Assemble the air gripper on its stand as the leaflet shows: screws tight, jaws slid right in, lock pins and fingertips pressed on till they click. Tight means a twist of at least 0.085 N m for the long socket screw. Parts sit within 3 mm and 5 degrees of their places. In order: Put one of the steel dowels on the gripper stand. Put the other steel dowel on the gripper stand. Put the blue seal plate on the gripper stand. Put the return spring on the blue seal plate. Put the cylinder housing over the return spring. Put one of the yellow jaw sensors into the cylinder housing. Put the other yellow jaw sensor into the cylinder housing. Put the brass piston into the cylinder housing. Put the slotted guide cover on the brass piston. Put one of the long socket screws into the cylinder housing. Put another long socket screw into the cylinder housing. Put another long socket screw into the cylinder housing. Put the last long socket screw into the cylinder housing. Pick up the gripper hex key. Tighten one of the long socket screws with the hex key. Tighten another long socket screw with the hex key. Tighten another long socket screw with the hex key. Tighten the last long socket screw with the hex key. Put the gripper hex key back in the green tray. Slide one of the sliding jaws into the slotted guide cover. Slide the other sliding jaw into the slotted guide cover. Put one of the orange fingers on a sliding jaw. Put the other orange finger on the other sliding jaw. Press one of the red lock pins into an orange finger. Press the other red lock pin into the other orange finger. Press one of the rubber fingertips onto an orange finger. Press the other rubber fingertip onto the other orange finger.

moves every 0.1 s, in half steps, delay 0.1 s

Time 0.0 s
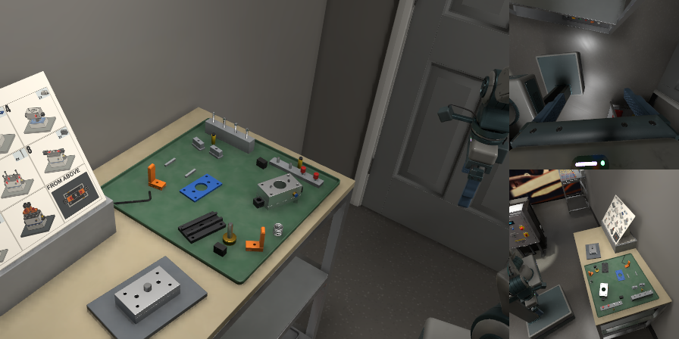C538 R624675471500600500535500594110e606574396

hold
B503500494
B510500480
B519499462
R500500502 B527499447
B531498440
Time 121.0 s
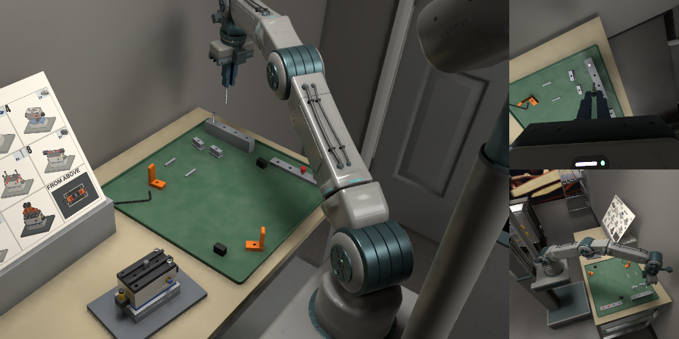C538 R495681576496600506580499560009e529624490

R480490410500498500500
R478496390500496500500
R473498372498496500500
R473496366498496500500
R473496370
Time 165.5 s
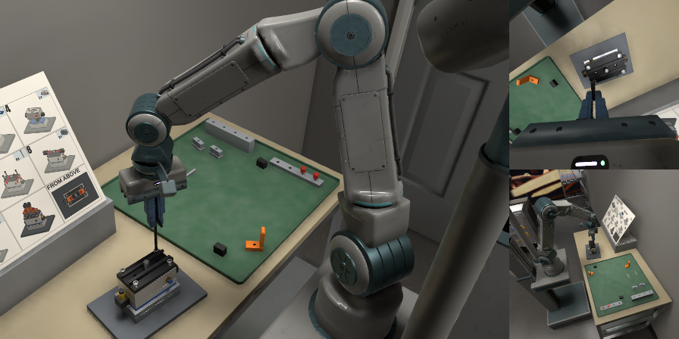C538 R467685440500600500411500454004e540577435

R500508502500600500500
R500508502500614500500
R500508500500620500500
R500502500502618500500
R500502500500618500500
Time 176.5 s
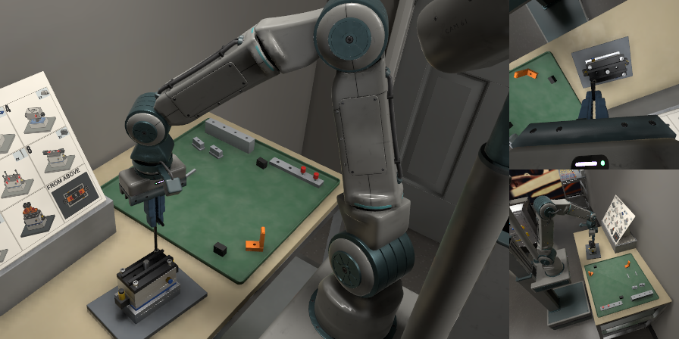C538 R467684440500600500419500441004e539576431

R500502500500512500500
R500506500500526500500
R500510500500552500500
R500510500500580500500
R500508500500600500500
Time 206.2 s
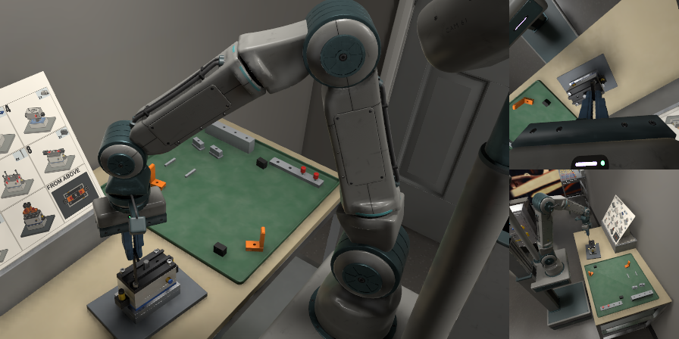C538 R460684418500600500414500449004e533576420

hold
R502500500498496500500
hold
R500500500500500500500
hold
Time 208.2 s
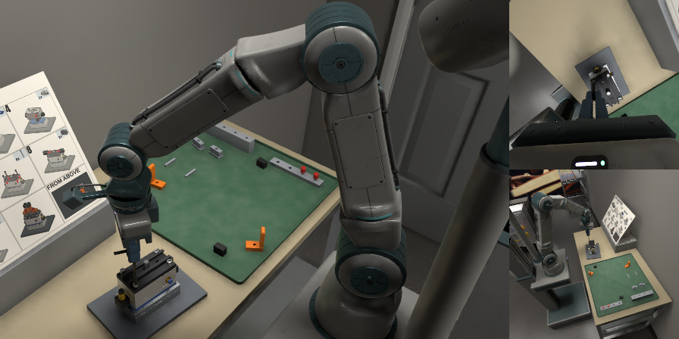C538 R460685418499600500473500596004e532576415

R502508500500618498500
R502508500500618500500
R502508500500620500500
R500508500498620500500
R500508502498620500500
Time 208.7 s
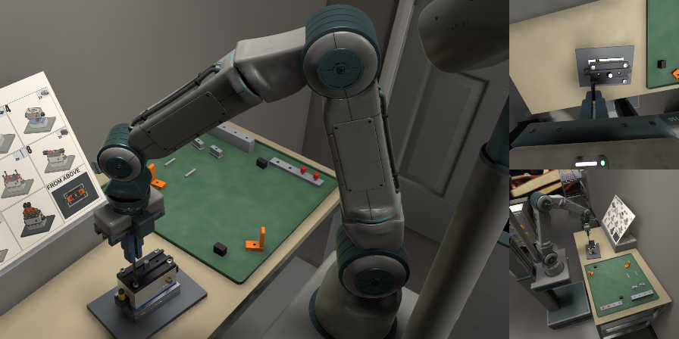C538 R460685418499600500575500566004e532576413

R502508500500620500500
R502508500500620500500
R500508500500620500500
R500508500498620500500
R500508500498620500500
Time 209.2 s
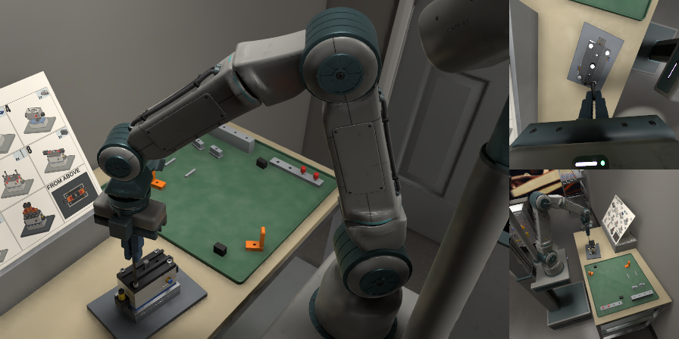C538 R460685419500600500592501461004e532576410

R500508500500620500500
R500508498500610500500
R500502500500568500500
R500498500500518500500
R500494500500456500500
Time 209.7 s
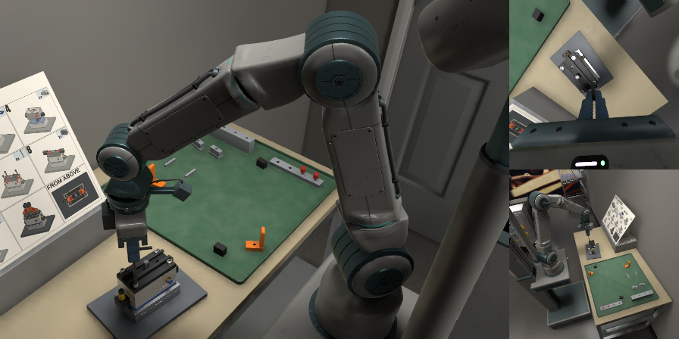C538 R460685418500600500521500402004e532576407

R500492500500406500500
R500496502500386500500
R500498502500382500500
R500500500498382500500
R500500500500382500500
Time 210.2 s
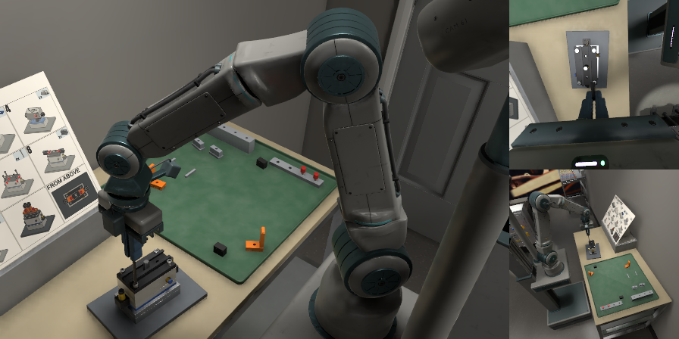C538 R460684419500600500584500446004e533576410

R498500500500382500500
R500500498500382500500
R500500498500382500500
R500500500500382500500
R500500500500382500500e498500502
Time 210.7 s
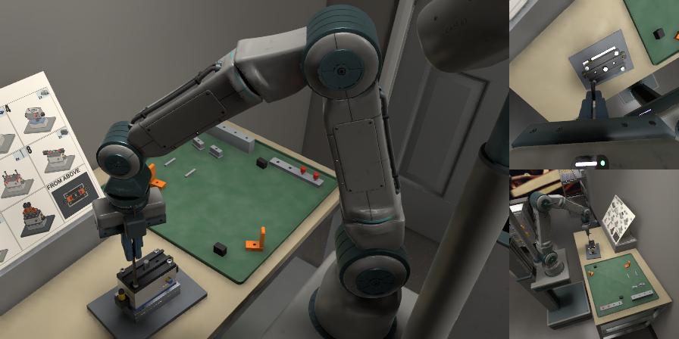C538 R460684418500600500586500552004e533576412

R500500500500380500500
R502500500500380500500
R502500502500382500500
R500500500500382500500
R500500500502382500500
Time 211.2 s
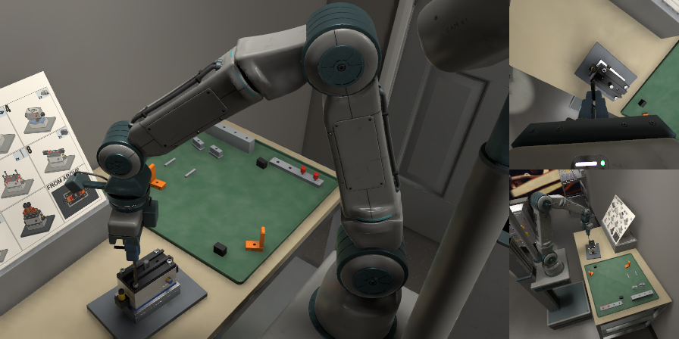C538 R460684418500600500491500600004e533576414

R500500500502382500500
R502498500500380500500
R502500500500380500500
R500500500500382500500
R500500500500382500500
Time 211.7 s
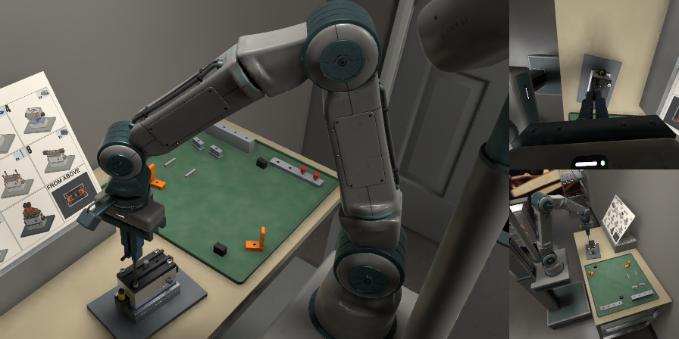C538 R460684418500600500406500534004e533576417

R502500500500382500500
R502500500500382500500
R500500500500390500500
R500500502500430500500
hold
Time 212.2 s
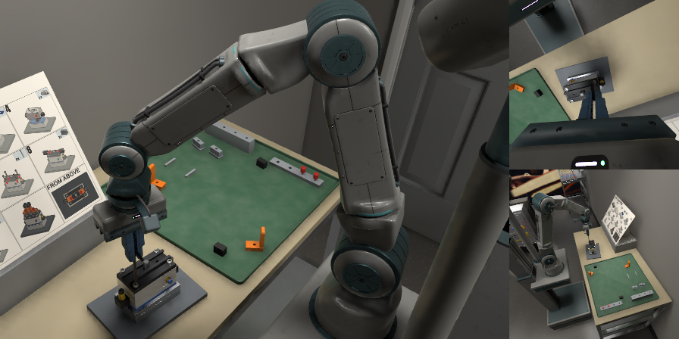C538 R461684418500600500426500433004e533576420

R500500500500496500500
hold
R500500500500502500500
R500502500500512500500
R498506498498526500500
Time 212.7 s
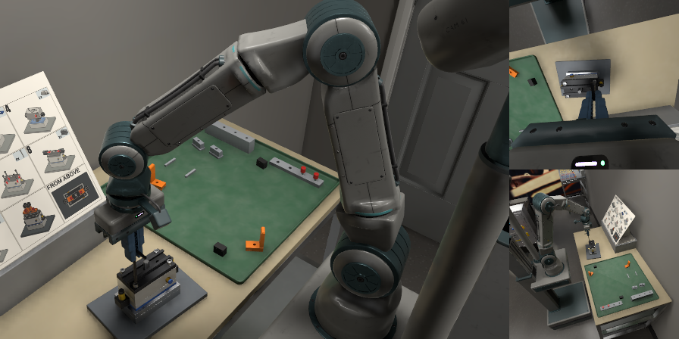C538 R460684418500600501433500426004e533576420

R498510500498552500500
R500508500500578500500
R500508500500600500500
R498508500500614500500
R498508500500618500500
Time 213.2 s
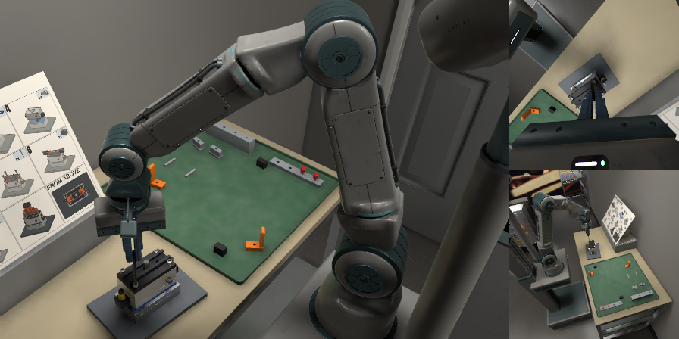C538 R460685418500600500401500484004e532576419

R500508500500618500500
R500508500500618500500
R500508502500618500500
R500508502500620500500
R500508500500620500500
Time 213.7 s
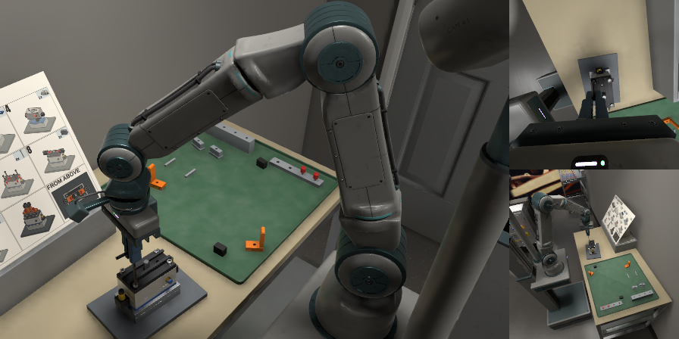C538 R460685418500600500442500581004e532576416

R500508500500618500500
R500508500500618500500
R500508500498620500500
R500508500498616500500
R500508500500592500500
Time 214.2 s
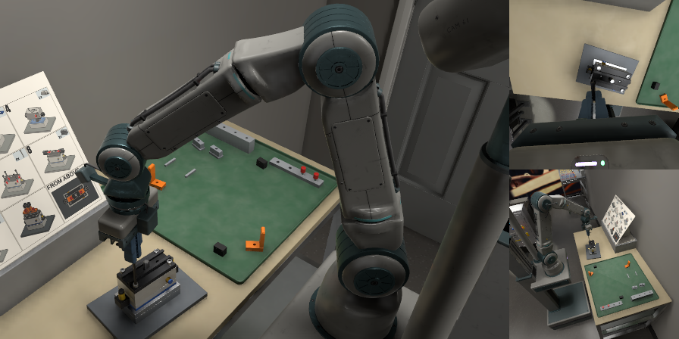C538 R460685418500600500548500588004e532576413

R502508500500568500500
R502508500500558500500
R502508500500556500500e497502488
R502508500498556500500
R502508500500556498500
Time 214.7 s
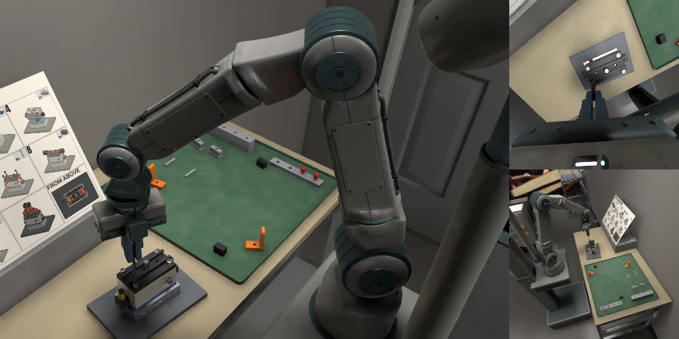C538 R460685418500600500590500543004e532576411

R502508500500556498500
R502508500500556500500
R502508500498554500500
R502508500498554500500
R500508500500556498500
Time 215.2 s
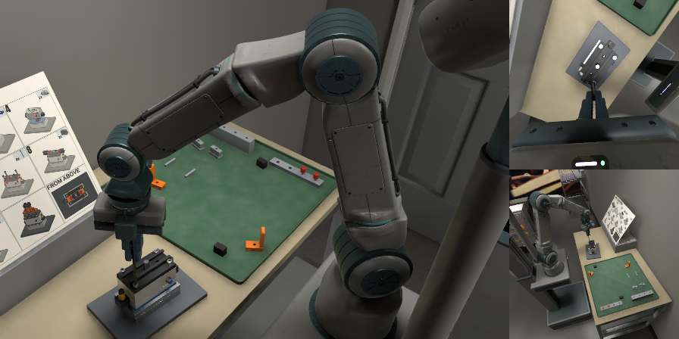C538 R460686419499600500600501492004e532576410

R500502498500556498500
R502504498500556500500
R502504500500554500500
R500504500498542500500
R500500500500492500500
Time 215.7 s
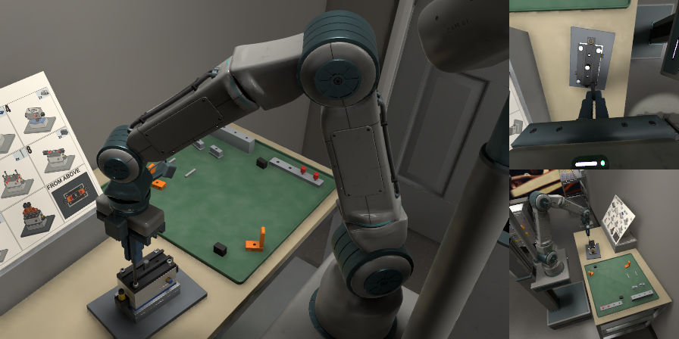C538 R460686418500600500583500445004e531576408

hold
hold
hold
hold
R500502500500528500500
R500502500500552500500
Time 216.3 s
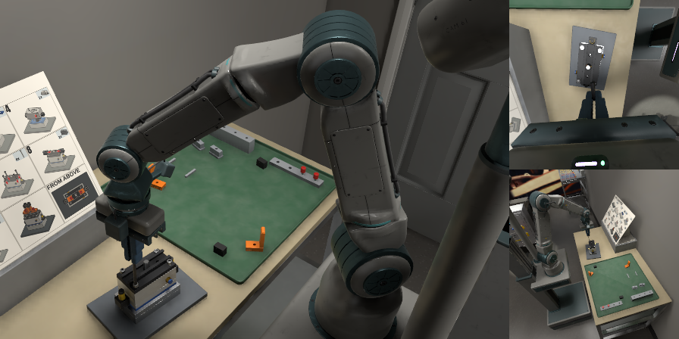C538 R460686418500600500587500451004e532576408

R500502500500540500500
hold
hold
hold
R500500502498496500500
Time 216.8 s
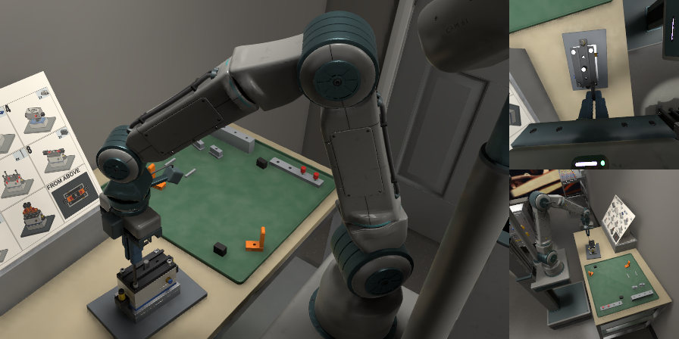C538 R460686418500600500572500431004e531576407

R500496502498492500500
R500492500
R500486500
R500484500502494500500
R500486500500482500500
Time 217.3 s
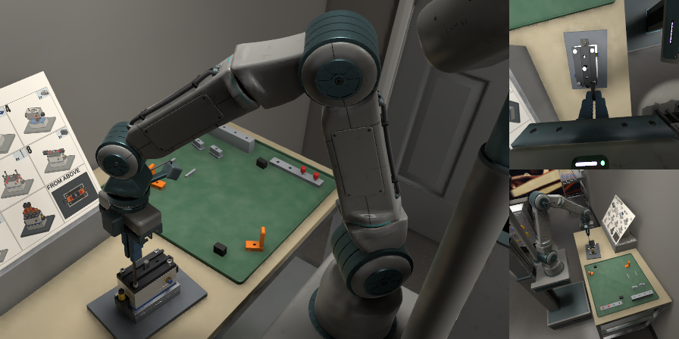C538 R460684419500600500575500434004e532576408

R498488500500448500500
R500488500500412500500
R500488502500396500500
R500490502500394500500
R498494502500394500500
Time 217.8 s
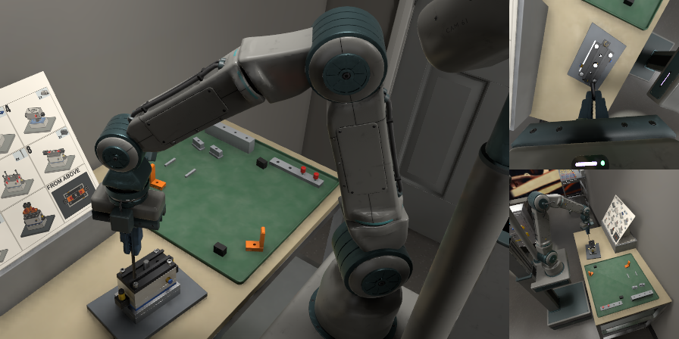C538 R460681419500600500600500495004e534575410

R496496504500394500500
R494498506500396498500
R493500508500396498500
R491500507500394500500
R491500509500392500500
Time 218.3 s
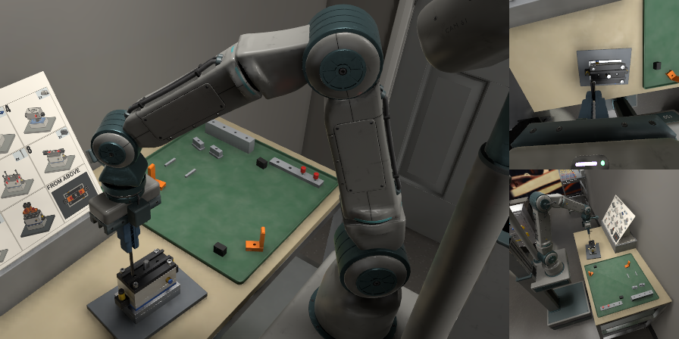C538 R458680420501600500558500581004e533576412

R489500509500394500500
R487500509500394500500
R489500509500394500500
R491502511500394500500
R491500511500394500500
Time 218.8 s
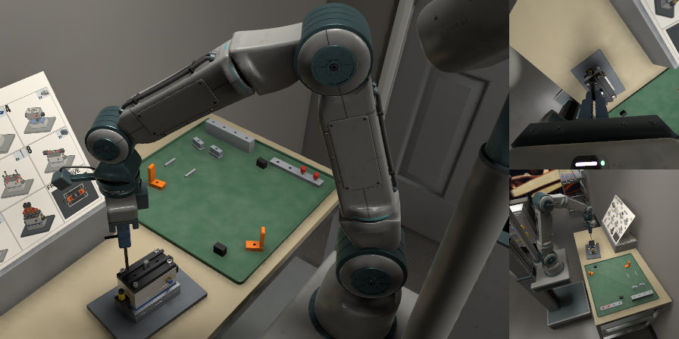C538 R455680422500600500462500593004e531576415

R491500509500394500500
R493500508500394500500
R493500508500394500500
R495500508500394500500
R496502506500394500500e497502508
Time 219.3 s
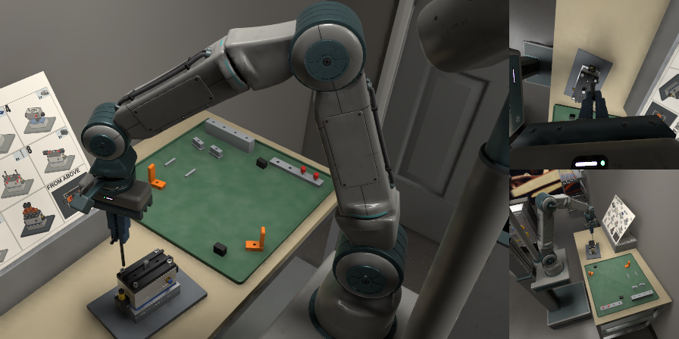C538 R453680425500600500402500518004e529577419

R498504502500394500500
R498508500500394500500
R500510502500394500500
R500510502500394500500
R500506500498394500500
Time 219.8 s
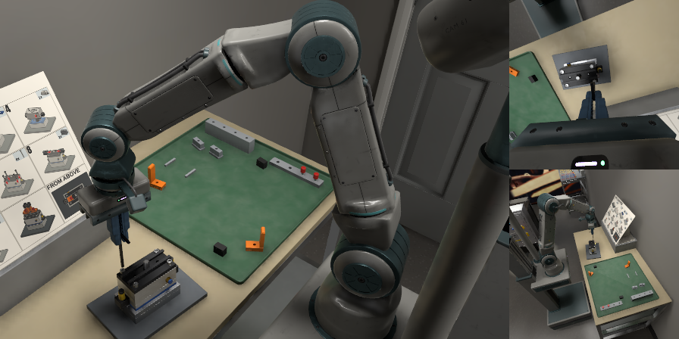C538 R453682425500600501432500427004e528578422

R500504500498400500500
R502504500500438500500
R502502498500478500500
hold
hold
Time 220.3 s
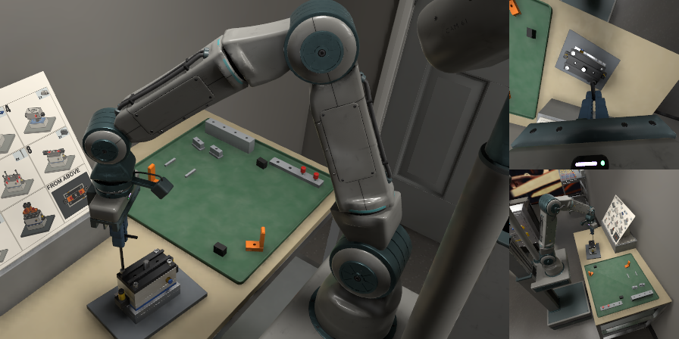C538 R453683425500600500484500401004e528579426

R498502502
R498506500500504500500
R498506500500524500500
R500504500500548500500
R500502500500576500500
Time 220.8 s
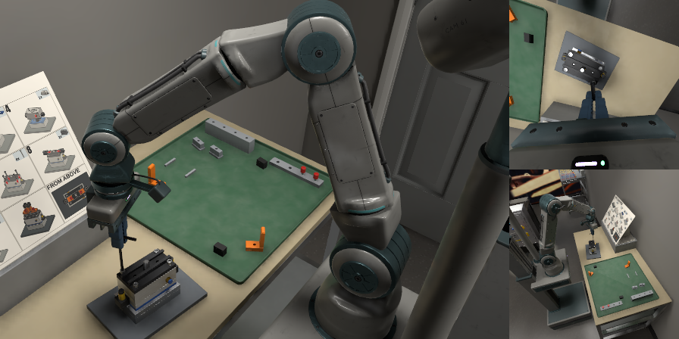C538 R453684425500600500471500404004e527579426

R500504500500598500500
R500504500500610500500
R500506500502614500500
R500506500502618500500
R500506500500618500500
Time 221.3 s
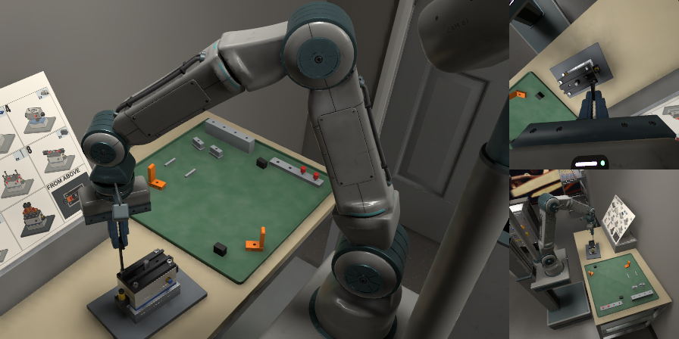C538 R453684425500600500405500469004e527579422

R500506500500618500500
R500506500500618500500e494500477
R500506500500620500500
R500508500500620500500
R500508500498618500500
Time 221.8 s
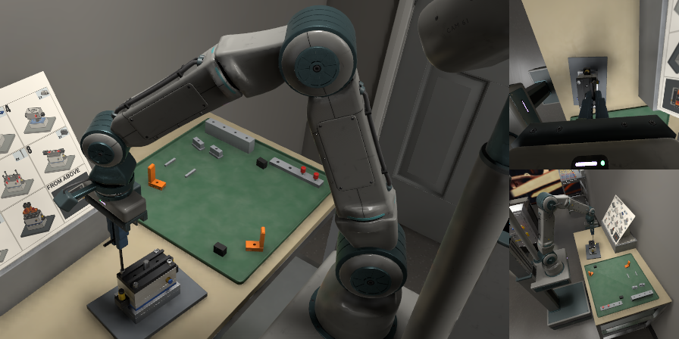C538 R453685425500600501431499573004e526578417

R500508500498618500500
R500508500500618500500
R500508500500618500500
R500508500498620500500
R500508500498620500500
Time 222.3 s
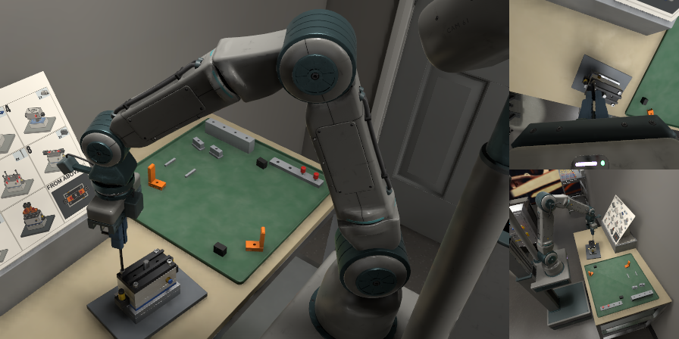C538 R452685425500600500535500594004e526578413

R500508498500618500500
R502508498500618500500
R502508500498618500500
R502508500498618500500
R500508498498620498500
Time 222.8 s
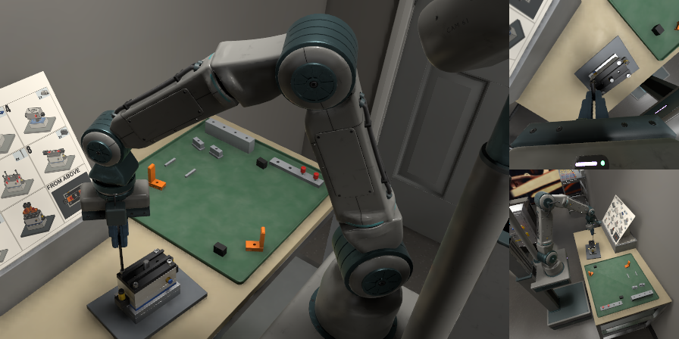C538 R453685426499600500600501509004e525578409

R500508498500620498500e490506473
R500502498500618500500e494504472
R500502498500618500500
R500502498498618500500
R500502500498610500500
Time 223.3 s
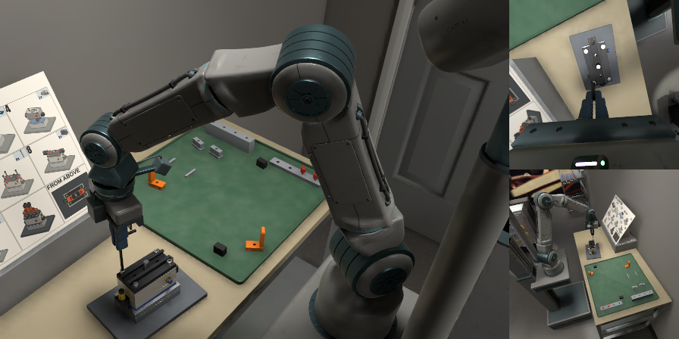C538 R453685425500600500551500414004e524579403

R500496500500570500500
R500490500500516500500
R500488500500454500500
R500492500500406502500
R500498502500386500500
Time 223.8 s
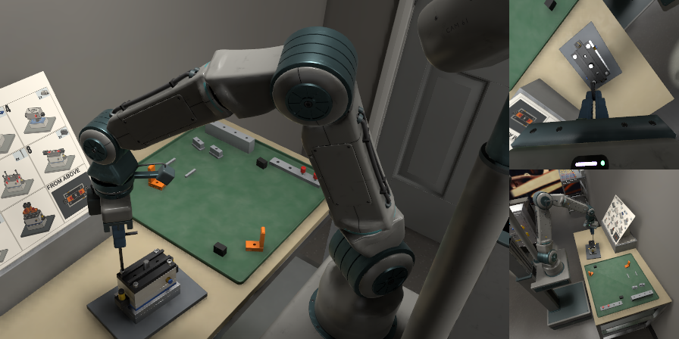C538 R453684425500600500536500407004e524579401

R502500502500382500500
R500500500500382500500
R500498500500382500500
R500500500500382500500
R500500500500382498500
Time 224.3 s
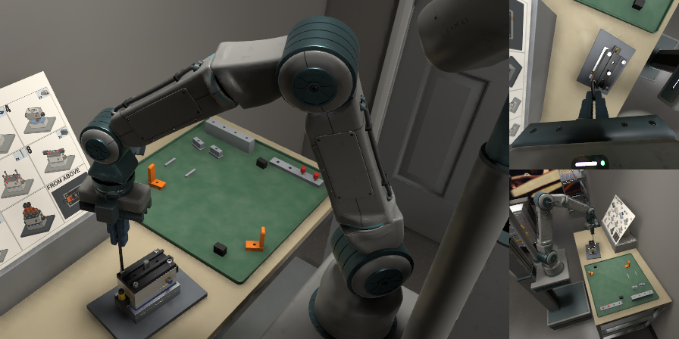C538 R453683426500600500600500492004e526578407

R500500500500382498500
R500500500500382500500
R500500500498382500500
R500500500500382500500
R500502500500380500500
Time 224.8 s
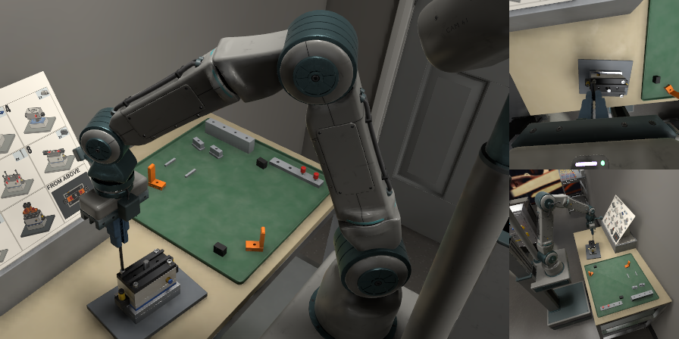C538 R453684425500600500551500586004e526578412

R500500498500380500500
R500500500500382500500e502500506
R500500500500382500500
R500500498500382500500
R500500502500382500500
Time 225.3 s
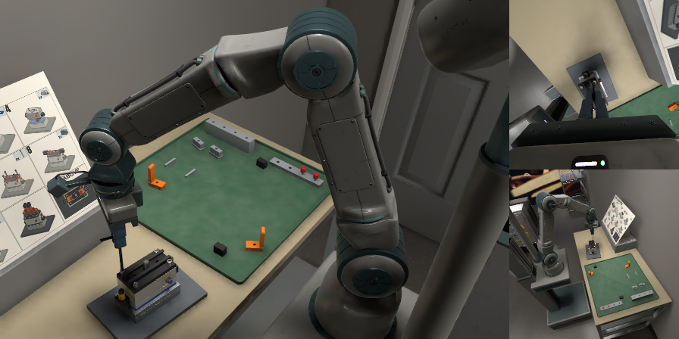C538 R452684425500600500445500583004e526578415

R500500502500382500500
R500500500500380500500
R500498500500380500500
R502498500500382500500
R502500500500382500500
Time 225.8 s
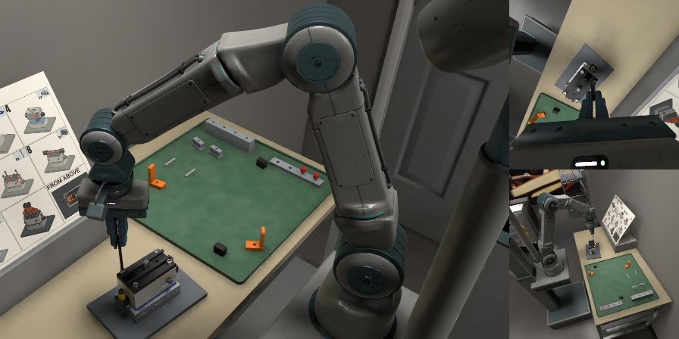C538 R453684425500600500401500486004e527578419

R500500500500390502500
R500500500500432502500
R502500500500476500500
hold
hold
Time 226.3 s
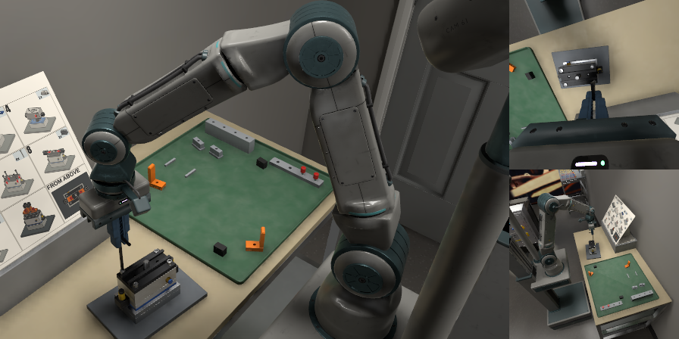C538 R453684425500600500429500429004e528578422

R500504502500512500500
R500508502500526500500
R500508502498552500500
R500508500500580500500
R498506500500600500500
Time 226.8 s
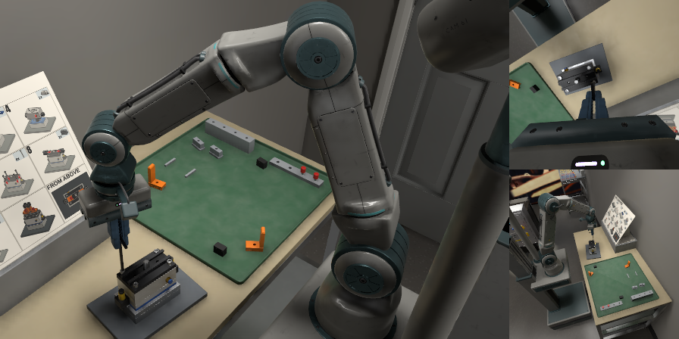C538 R453685425500600499412499453004e527578422

R498504500500612500500
R498502500500618500500
R498502500500618500500e496500478
R498502500500618500500
R500502498500618500500
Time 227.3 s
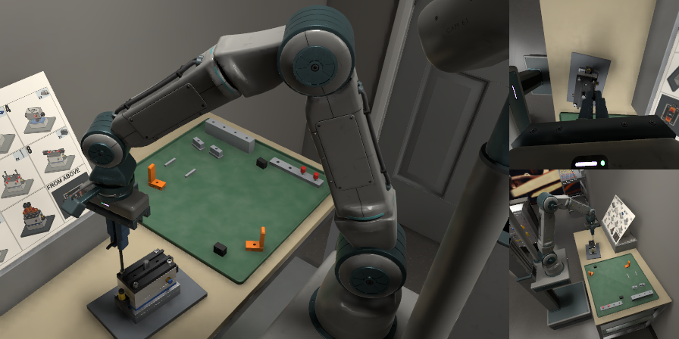C538 R453685425500600500417500555004e526578418

R500502500500618500500
R500504500500620500500
R500504500500620500500
R500504500500618500500
R500504500500618500500
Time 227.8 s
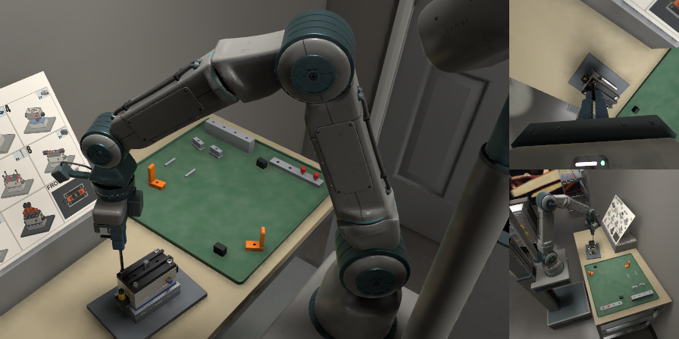C538 R452685425500600500514500599004e525578413

R500504500500618500500
R500504498500618500500
R500504498500620500500
R502504500500620500500
R502502500500618500500e496502476
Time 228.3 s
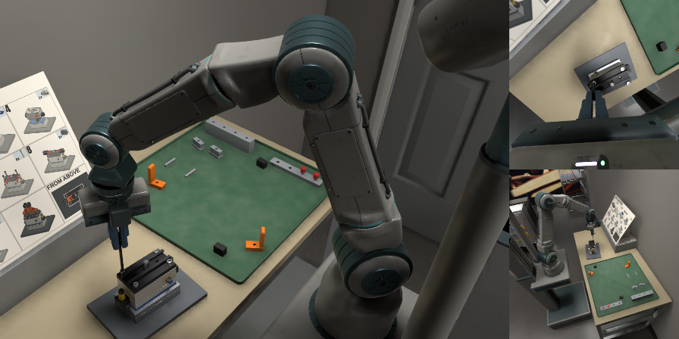C538 R453685425500600500595500531004e525579409

R502502500500618500500
R502502498500618500500
R502502498500618500500
R500502498498618500500
R500502498498618500500
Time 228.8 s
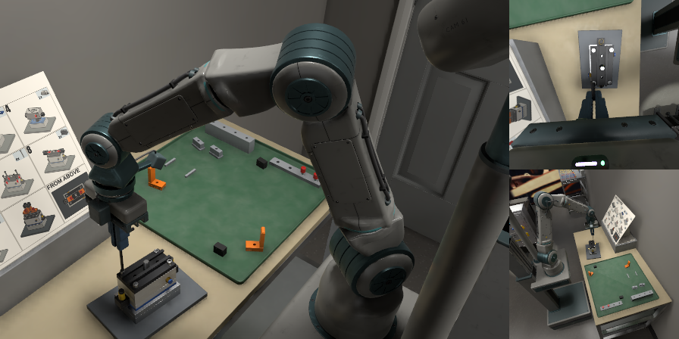C538 R453685425500600500569500428004e524579403

R500502498500612500500
R500496498500570500500
R500492500500516500500
R500490500498454500500
R500492500498406500500
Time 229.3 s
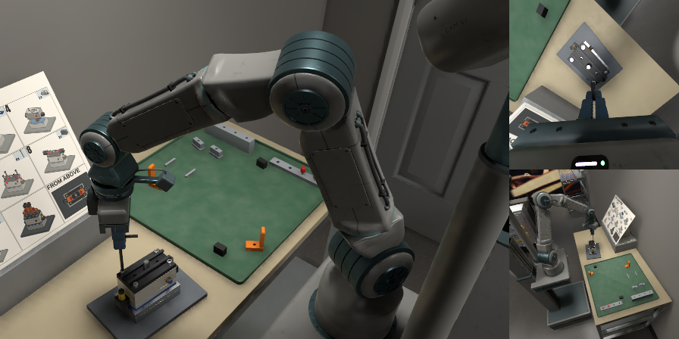C538 R453685425500600500519500402004e524580399

R500496502500386500500
R500498500500382500500
R500498500500382500500
R500500502500382500500
R500500502500382500500
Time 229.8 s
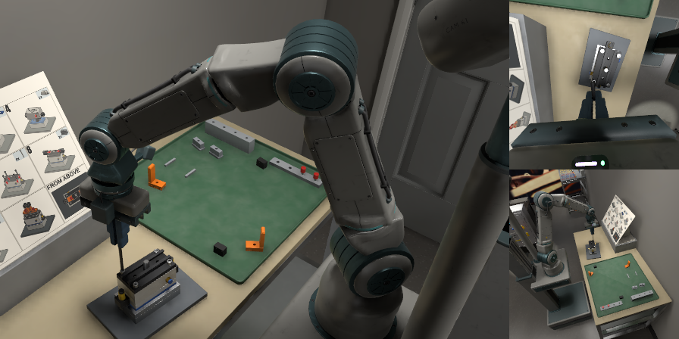C538 R453684425500600500595500470004e525579405

R500500500500382500500e501500510
R500500500500382500500
R502500498500380500500
R502500500500380500500
R500500500500382500500
